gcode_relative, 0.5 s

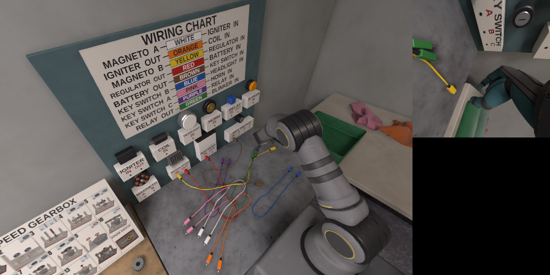R 488 -322 93, -31 -58 -75, 88 -47 0, 12, tips 13 22 104, 13 57 105, 6 37 62. Base. Camera 124 338 800, 60 -41 -69, -63 -77 -8

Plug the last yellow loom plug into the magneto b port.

G91 G1 X-2.4 Y-6.8 Z-29.9 A0.1 B0.1 C-0.3 S12.1
